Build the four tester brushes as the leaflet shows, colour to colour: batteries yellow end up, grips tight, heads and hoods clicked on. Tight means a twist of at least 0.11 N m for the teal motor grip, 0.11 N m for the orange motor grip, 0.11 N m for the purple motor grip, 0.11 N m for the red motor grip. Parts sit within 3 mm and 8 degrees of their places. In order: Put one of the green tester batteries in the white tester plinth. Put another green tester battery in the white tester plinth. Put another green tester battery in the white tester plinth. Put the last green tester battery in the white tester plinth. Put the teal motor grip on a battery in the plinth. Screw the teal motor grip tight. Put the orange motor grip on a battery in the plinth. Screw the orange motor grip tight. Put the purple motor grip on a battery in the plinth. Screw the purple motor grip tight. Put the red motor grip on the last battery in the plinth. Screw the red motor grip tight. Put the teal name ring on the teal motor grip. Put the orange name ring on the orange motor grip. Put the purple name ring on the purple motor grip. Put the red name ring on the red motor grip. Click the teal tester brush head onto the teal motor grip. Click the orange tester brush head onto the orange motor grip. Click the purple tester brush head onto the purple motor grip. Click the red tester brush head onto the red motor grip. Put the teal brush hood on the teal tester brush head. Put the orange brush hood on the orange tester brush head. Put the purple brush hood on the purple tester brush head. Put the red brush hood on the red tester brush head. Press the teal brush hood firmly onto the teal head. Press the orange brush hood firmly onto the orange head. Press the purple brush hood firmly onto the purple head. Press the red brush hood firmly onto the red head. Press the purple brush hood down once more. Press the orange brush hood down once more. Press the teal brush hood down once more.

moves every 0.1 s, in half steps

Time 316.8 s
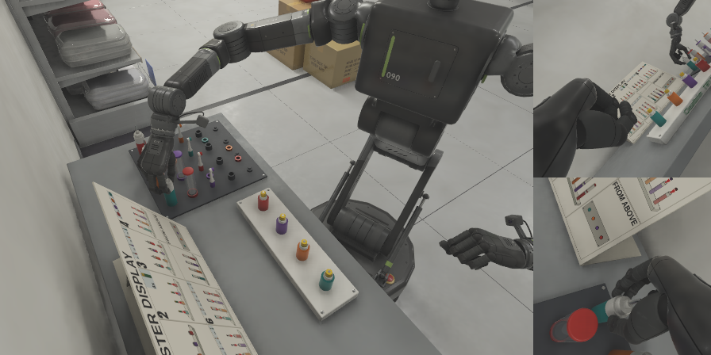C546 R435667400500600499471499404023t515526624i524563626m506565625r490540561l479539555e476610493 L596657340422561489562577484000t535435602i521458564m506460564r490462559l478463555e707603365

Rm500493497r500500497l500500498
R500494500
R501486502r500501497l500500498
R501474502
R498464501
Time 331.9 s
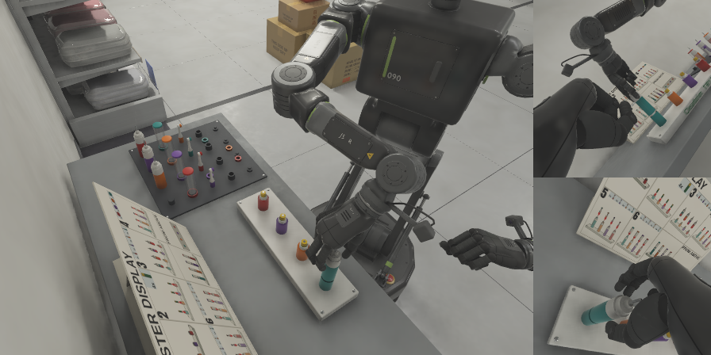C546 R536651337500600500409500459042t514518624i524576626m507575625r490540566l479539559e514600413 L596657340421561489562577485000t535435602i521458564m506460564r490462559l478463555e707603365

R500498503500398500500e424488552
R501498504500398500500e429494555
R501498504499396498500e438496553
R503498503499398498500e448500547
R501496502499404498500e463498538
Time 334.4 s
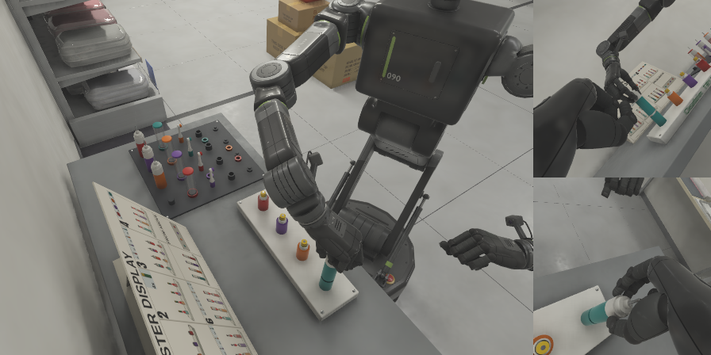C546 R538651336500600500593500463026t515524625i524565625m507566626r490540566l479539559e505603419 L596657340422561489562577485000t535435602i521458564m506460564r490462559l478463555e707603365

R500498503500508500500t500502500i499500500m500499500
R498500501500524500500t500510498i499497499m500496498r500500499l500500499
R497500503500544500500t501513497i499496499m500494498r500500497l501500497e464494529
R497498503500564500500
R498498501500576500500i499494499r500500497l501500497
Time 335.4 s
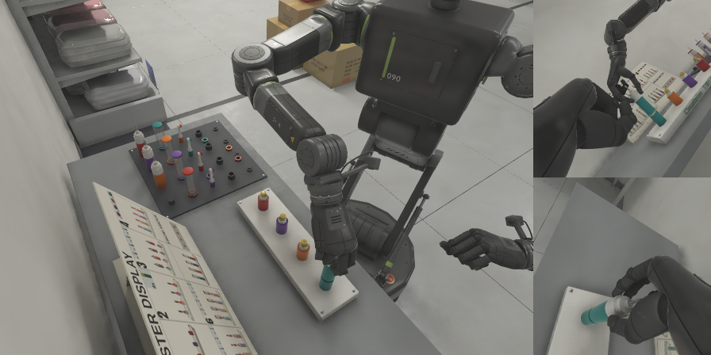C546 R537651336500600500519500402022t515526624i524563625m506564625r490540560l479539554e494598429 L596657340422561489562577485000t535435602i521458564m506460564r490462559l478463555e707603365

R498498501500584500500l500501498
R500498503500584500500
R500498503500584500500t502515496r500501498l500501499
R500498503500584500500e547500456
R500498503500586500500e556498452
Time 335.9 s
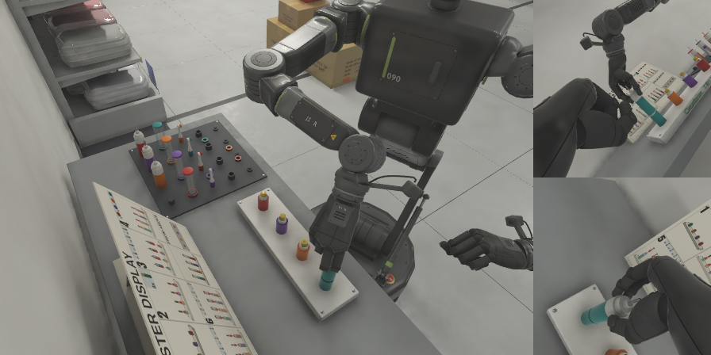C546 R536651336500600500446500416022t515527624i524563625m507564625r490541557l478541551e501598422 L596657340422561489562577485000t535435602i521458564m506460564r490462559l478463555e707603365

R500498503500584500500r499502499l500501499e562498452
R500498503500584500500t502512497i499494498m499493497e567496453
R500498503500584500500t502514496i498493498e573498453
R500498503501578502500t502513497i498494498e574504458
R500498503501564502500t502514496i499493498e563506467
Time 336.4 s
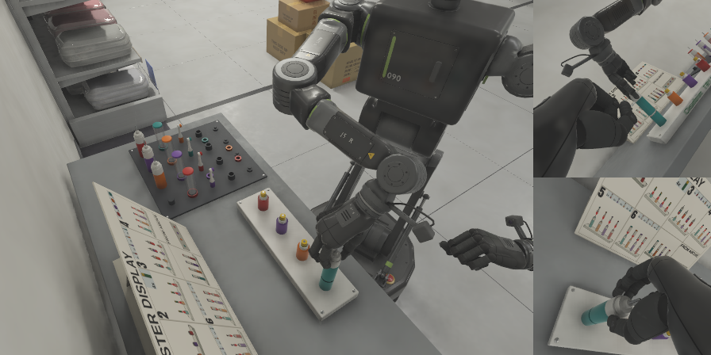C546 R536651337500600500403500475023t515526624i524564625m506564625r490543556l478542551e518598410 L596657340422561489562577485000t535435602i521458564m506460564r490462559l478463555e707603365

R500498503500546500500t501513497i499494498m500494498
R500496503500524500500t501510498i499495499m500495498
hold
R500498503
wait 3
Rt500505499i500497499m500498499
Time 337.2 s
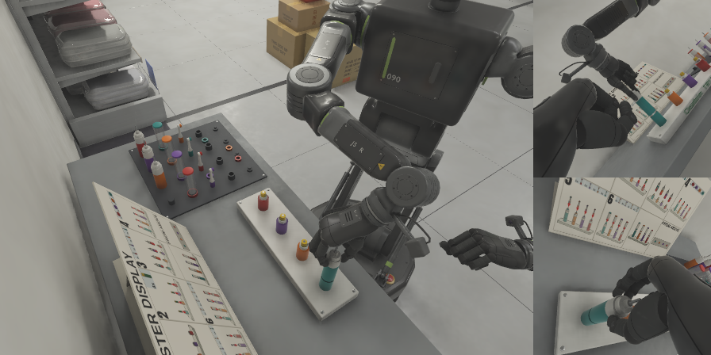C546 R536651338500600500400500496025t515525624i524565625m506565625r490543556l478542551e524599408 L596657340422561489562577485000t535435602i521458564m506460564r490462559l478463555e707603365

Rt500499500i500501500m500501500
hold
Rt500498500i500502500m500501500
Rt500498500i500502500m500502500
Rt500497500i500503500m500503500
Rt500494500i500508500m500508500r500499502l500499501
Rt500495500r500498506l501498505
Rt500497500i500505500r500499505l500498504
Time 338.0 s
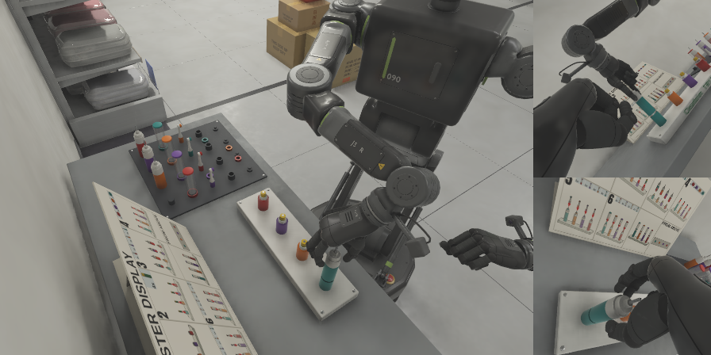C546 R536651338500600500400500496040t515519624i524574625m506574625r490541560l478540554e524599408 L596657340422561489562577485000t535435602i521458564m506460564r490462559l478463555e707603365

Rr500499503l501499506
Rr501498504
Rl501499504
R500498503500494500500r500500502l500500502
R500498503500482500500r500500502l500500501
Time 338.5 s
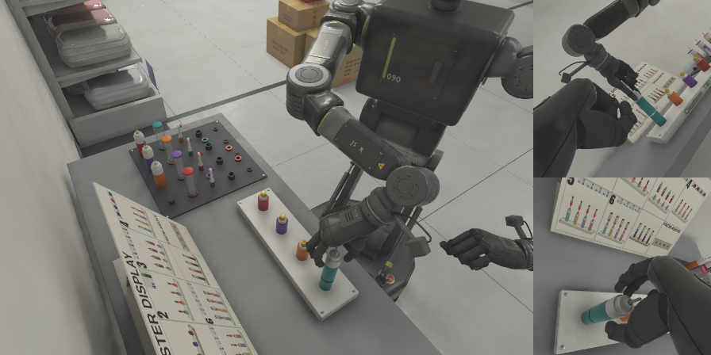C546 R536651338500600500400500493041t515518624i524575625m506575625r490540564l479539559e524599408 L596657340422561489562577485000t535435602i521458564m506460564r490462559l478463555e707603365

R500498503500468500500r500501501
R500498503499456498500r500501501
R500498503499438498500
R498498501500416500500e430486541
R500498503500402500500e424484549
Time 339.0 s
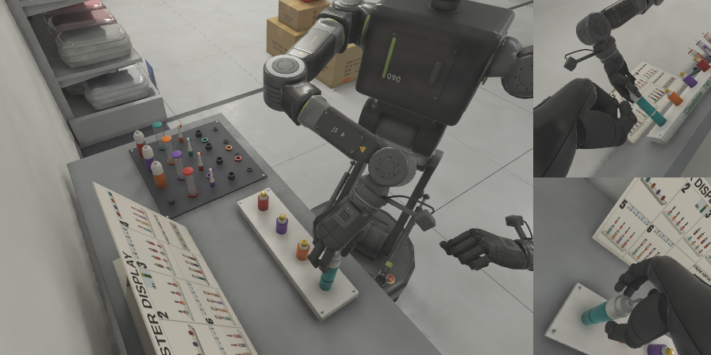C546 R536652337499600500420500440041t515518624i524575625m506575625r490541566l479539560e511597414 L596657340421561489562577484000t535435602i521458564m506460564r490462559l478463555e707603365

R500498503500398500500e426488555
R501498504499398498500e435496556
R500498503500396497500e445498553
R500498503499402498500e457500543
R498498501499412498500e472492528
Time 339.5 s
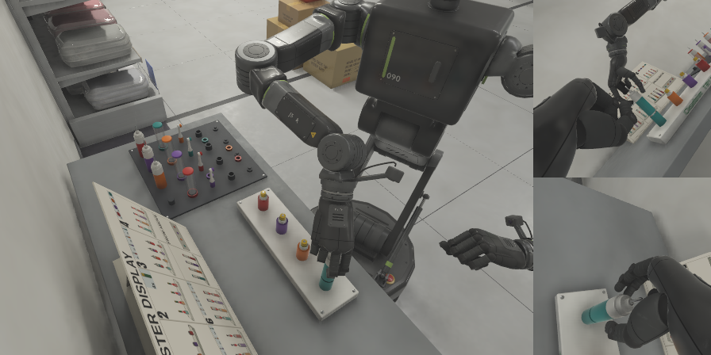C546 R537652336499600500497500400041t515518624i524575625m506575625r490541566l479539560e495596427 L596657340422561489562577485000t535435602i521458564m506460564r490462559l478463555e707603365

R498496501499418498500e484494515
R498496501499422498500
R500496500499424498500
R500498500500422497500
R500498503502418499500
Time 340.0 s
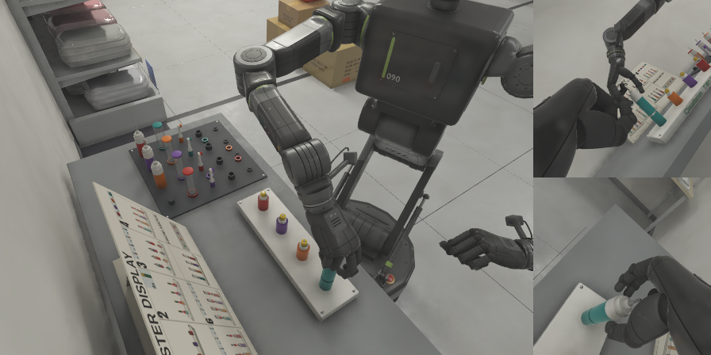C546 R538651336500600500563500422041t515518624i524575625m506575625r490541566l479539560e495599428 L596657340422561489562577485000t535435602i521458564m506460564r490462559l478463555e707603365

R500498503500418500500
R500498503497426500500
R500498503497440500500
R501498504500464500500
hold
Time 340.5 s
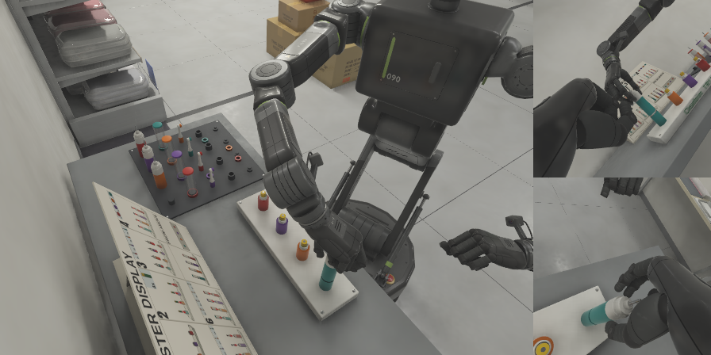C546 R538651336501600500593499463041t515518624i524575625m506575625r490541566l479539560e505603419 L596657340422561489562577485000t535435602i521458564m506460564r490462559l478463555e707603365

hold
Rt500502500i500498500m500498500
Rt500505500i500495500m500495500
hold
Rt500504500i500495500m500495500
Rt500504500i500495500m500495500
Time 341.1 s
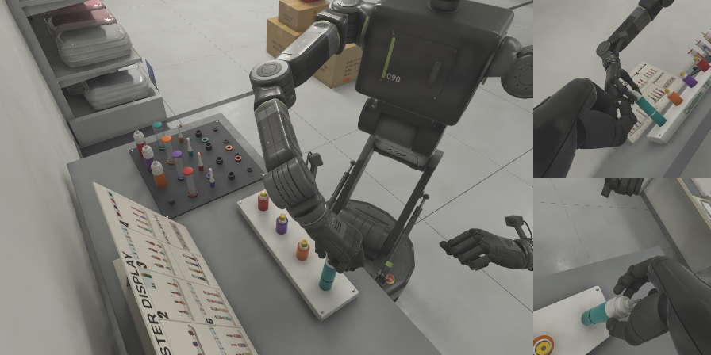C546 R538651336500600500593500463031t515523624i524569625m506569625r490541566l479539560e505603419 L596657340422561489562577485000t535435602i521458564m506460564r490462559l478463555e707603365

Rt500504500i500495500m500495500
Rt500501500i500495500m500495500
Rt500499500i500495500m500495500
R500498503500502500500t500501500i500499500m500499500
R497498503500514500500t501508498i499498499m500498498
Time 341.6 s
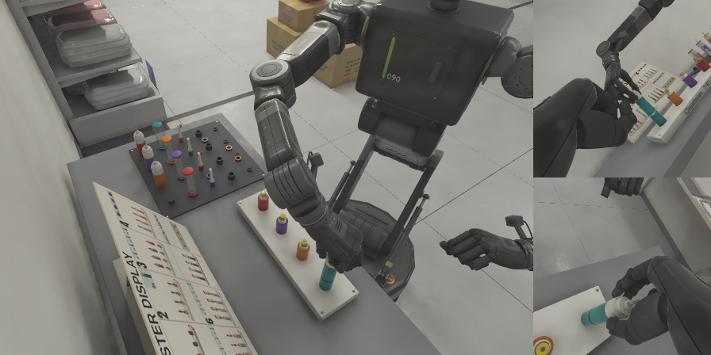C546 R539651336500600500593500462026t515523625i524563626m506564626r490541566l479539560e505603419 L596657340421561489562577485000t535435602i521458564m506460564r490462559l478463555e707603365

R497498503500532500500t501515497i499496499m500496498r500500497l500500497e471494524
R497498503498556501500t502518496i499493498m500492497l501500497e458488537
R498498501498574501500t501516496r500500497e454482542
R498498501499580498500i498491497m500491497r500500497l501501498e461474534
R498498501499578498500l500500498
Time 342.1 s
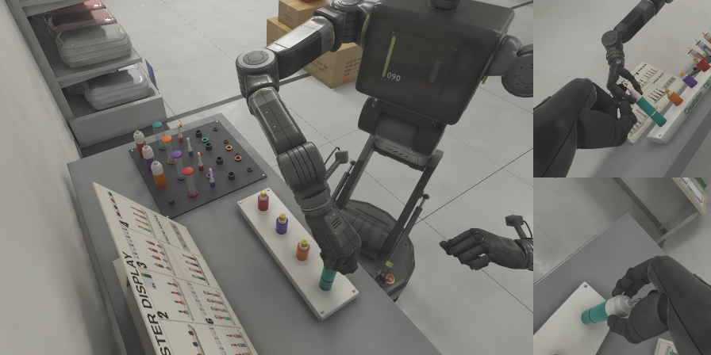C546 R538652336500600500563500422023t515527624i524564625m506565625r490541562l479540556e496599428 L596657340422561489562577484000t535435602i521458564m506460564r490462559l478463555e707603365

R498498501500576500500r500500497l500500498e484472513
R498498501500576500500r500500497l500500498e494490505
R498498501499578498500e503498495
R500498503499582498500r500501498l500501498
R500498503500584500500
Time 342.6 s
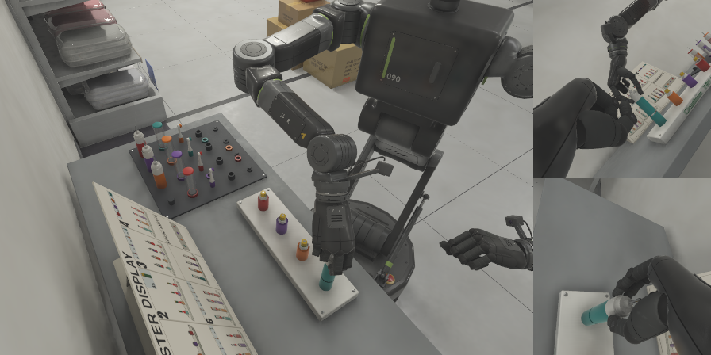C546 R537652336500600500498500400023t515527624i524564625m506565626r491541558l479540553e494595428 L596657340422561489562577485000t535435602i521458564m506460564r490462559l478463555e707603365

R498498501500584500500
R500498503500584500500t502515496r499501499l500501499
R500498503500584500500e551498455
R498498501500584500500e559496452
R498498501500584500500i499492498r500501499e566502451
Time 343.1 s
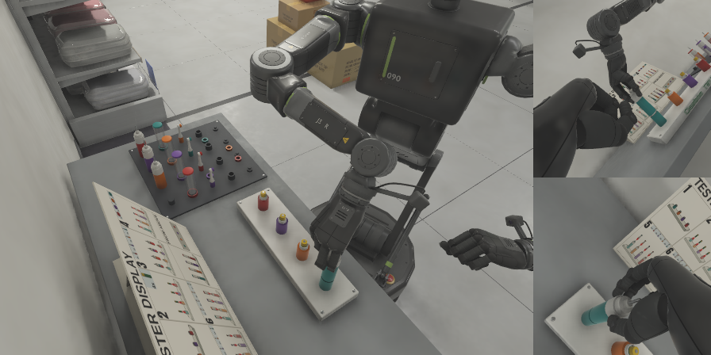C546 R536652337500600499430500429023t515526624i524563625m506564625r490542557l478542552e505596418 L596657340421561489562577484000t535435602i521458564m506460564r490462559l478463555e707603365

R500498503500584500500e570508453
R500498503500584500500e574506455
R500498503501576502500e571500460
R500496503502558499500e557500472
R500496503500536500500e539500484
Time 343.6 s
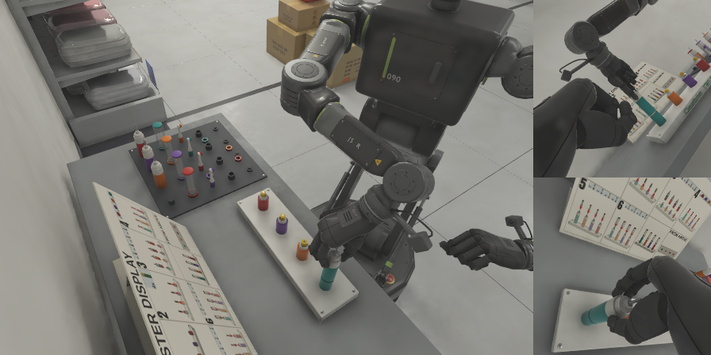C546 R536652338500600500401500489023t515526624i524563625m506564625r490543556l478542551e522597408 L596657340422561489562577485000t535435602i521458564m506460564r490462559l478463555e707603365

R500498503500516500500
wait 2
Rt501512497i499494498m500494497
Rt500504499i500498499m500498499
Rt500499500i500501500m500501500
Rt500499500i500501500m500501500
Rt500498500i500502500m500502500
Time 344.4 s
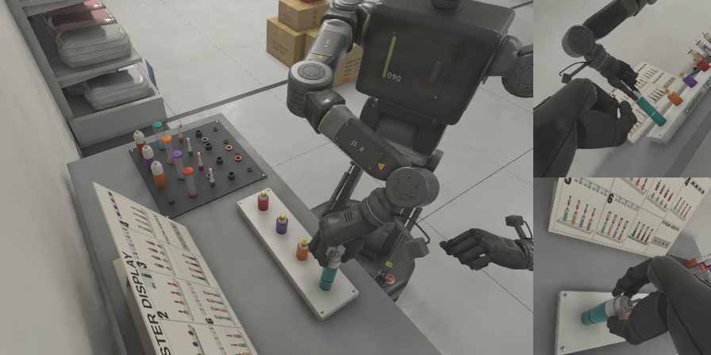C546 R536652338500600500400500496027t515524624i524565625m506566626r490543556l478542551e524597408 L596657340422561489562577485000t535435602i521458564m506460564r490462559l478463555e707603365

Rt500498500i500502500m500502500
Rt500495500i500507500m500507500r500499501l500499501
Rt500494500i499509500m500508500r500499504l500498504
Rt500496500l500499503
Rr500499507l501498503
Ri500501500r500499505l501498503
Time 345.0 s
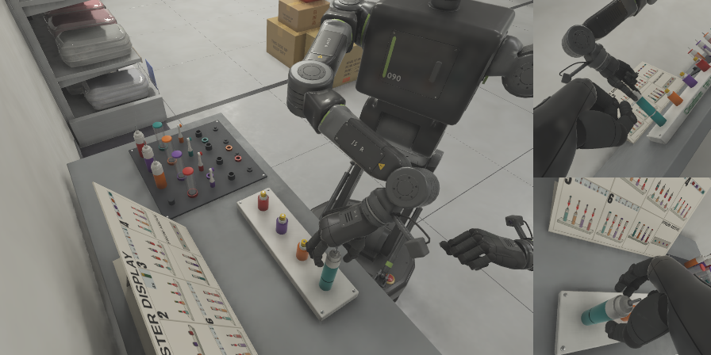C546 R536652338500600500400500496041t515518624i523575625m506575626r490541561l478540555e524597408 L596657340422561489562577485000t535435602i521458564m506460564r490462559l478463555e707603365

Rr500499505
R500496503500498500500r500500502l500500502
R500498503500488500500
R500498503500476500500l500500501
R497498503500464500500l500501501
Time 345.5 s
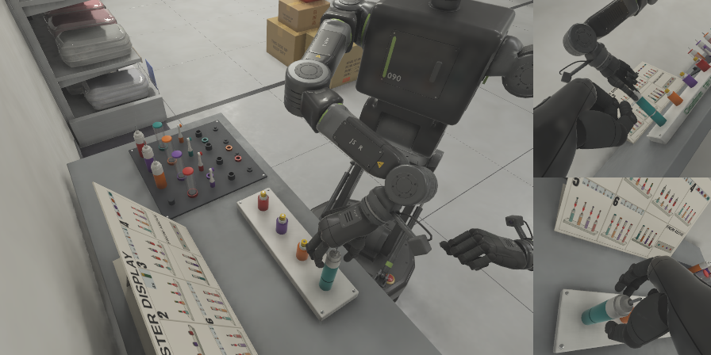C546 R536652338500600500401500488042t515518624i524575625m506575626r490540566l479538558e522597409 L596657340422561489562577485000t535435602i521458564m506460564r490462559l478463555e707603365

R498498501500450500500
R500498503499428498500l500501501e438488532
R500498503499410498500e424484543
R498498504500400500500e424488552
R500498503500396500500e431494554
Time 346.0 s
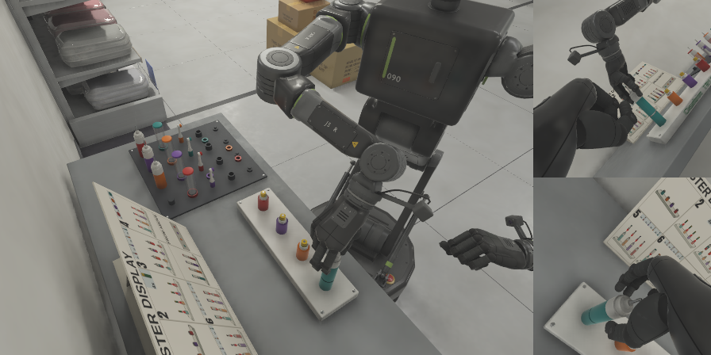C546 R536652337499600501431500428042t515518624i524575625m506575626r490540566l478539559e505594418 L596657340422561489562577485000t535435602i521458564m506460564r490462559l478463555e707603365

R501496502499396498500e439496552
R500498503499398498500e450500549
R500496503499406498500e465494536
R498496501499416498500e478492523
R498498501499420498500e487504513
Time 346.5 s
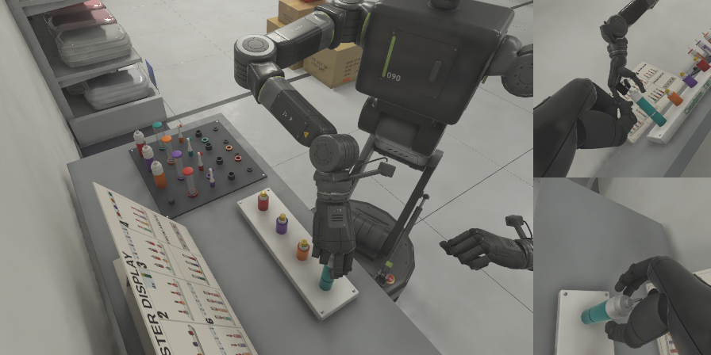C546 R537652336499600500510500401042t515518624i524575625m506575626r490540566l478539559e494593428 L596657340422561489562577485000t535435602i521458564m506460564r490462559l478463555e707603365

R498498501499424498500
R498498501500426497500
R500500503500424497500
R500498503500420500500
R500498503498420501500
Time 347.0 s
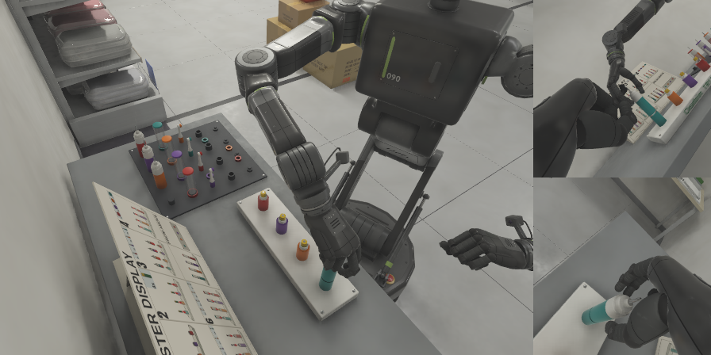C546 R537652336500600500571500430042t515518624i524575625m506575626r490540566l478539559e497600426 L596657340422561489562577485000t535435602i521458564m506460564r490462559l478463555e707603365

R500498503499430498500
R501500504499446498500
R501498504500470500500
R500498503498488501500
R497496503498498501500
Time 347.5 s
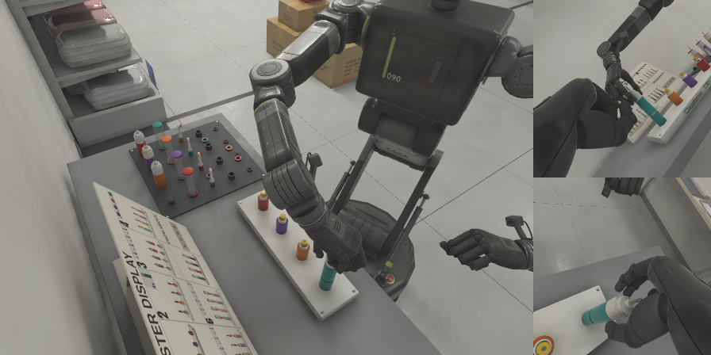C546 R538652336501600500593499463042t515518624i524575625m506575626r490540566l478539559e505602419 L596657340422561489562577485000t535435602i521458564m506460564r490462559l478463555e707603365

Rt500503500i500496500m500496500
R500498503t500505500i500495500m500494500
Rt500505500i500495500
Rt500504500i500495500m500494500
Rt500504500i500495500m500494500
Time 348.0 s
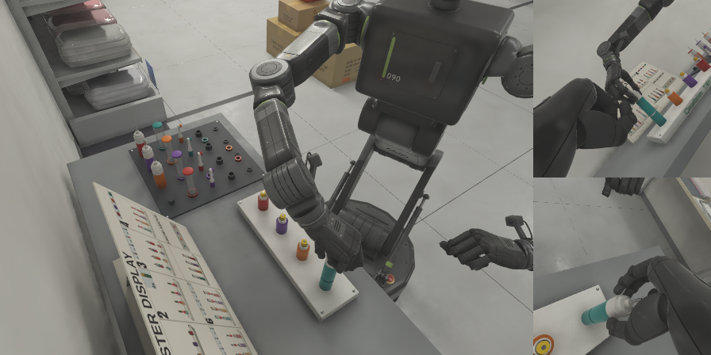C546 R538652336500600500593499463030t515523624i524569626m506568626r490540566l478539559e505602419 L596657340422561489562577485000t535435602i521458564m506460564r490462559l478463555e707603365

Rt500504500i500495500m500494500
Rt500504500i500495500m500499500
Rt500499500i500494500
R498498501500504500500t500504499i500498499m500496498
R498498501500518500500t501510498i499496499m500493498r500500498l501500498
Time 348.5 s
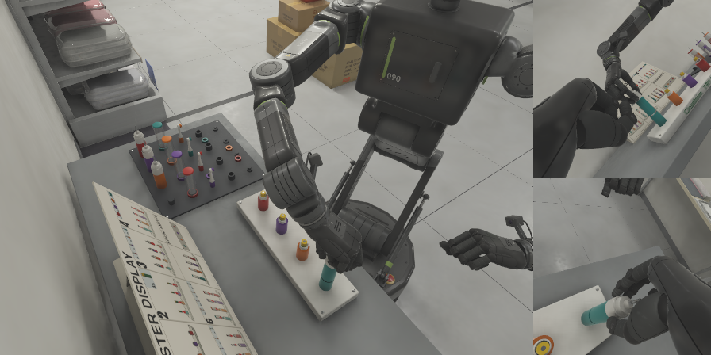C546 R538652336500600500593499462025t515524625i524564626m506565626r490540566l478539559e505602419 L596657340422561489562577485000t535435602i521458564m506460564r490462559l478463555e707603365

R497498503500538500500t501514497i499496498m500493498r500500497
R497498503500560500500t501513497r500500497l501500497
R500498503500574500500i499494498m499493497r500500497
R500498503500578500500t501512497m499492497r500500497l500500498e463468533
R500498503500576500500t501515496i499492498m500491497r500500497l500500498
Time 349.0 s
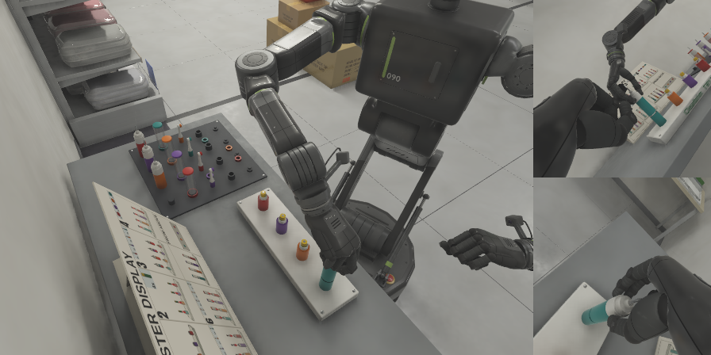C546 R538652336500600500561500421023t515526624i524564625m506565626r490540561l479539556e495600428 L596657340421561489562577484000t535435602i521458564m506460564r490462559l478463555e707603365

R500498503500578500500t502516496r500500497l500500498e486474511
R500498503499576498500l500501498e495494504
R500498503499578498500r500501497l500501498e506498492
R500498503500582500500l500501498
R500498503500586500500
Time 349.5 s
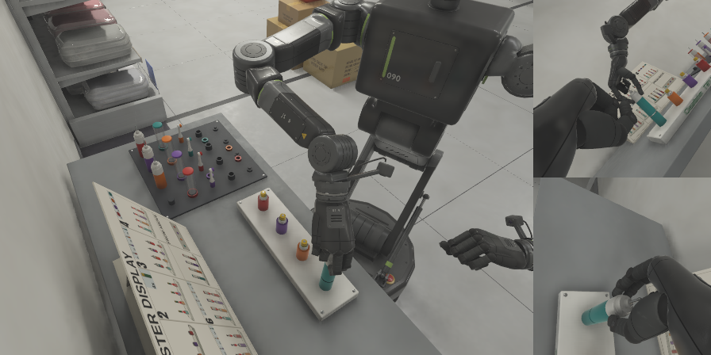C546 R537652336500600500495500400023t515527624i524564625m507565626r490541557l479541552e495596428 L596657340422561489562577485000t535435602i521458564m506460564r490462559l478463555e707603365

R498498501500584500500r499501499l500501499
R500498503500584500500e546498455
R500496503501586502500e553496451
R500496503503586500500r500502499e562502449
R500498503502584499500e566508451
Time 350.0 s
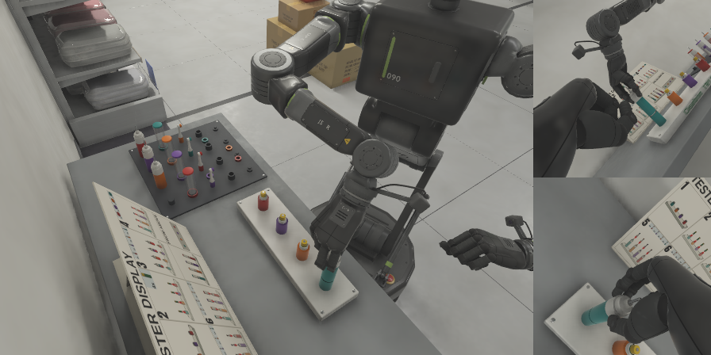C546 R536652337500600499428500431023t515527624i524564625m507565626r490542556l478542551e506597418 L596657340422561489562577485000t535435602i521458564m506460564r490462559l478463555e707603365

R500498503500584500500e570508453
R500496503501584502500e576504454
R500496503503574500500e572498462
R500496503502556499500e557498474
R500496503500532500500
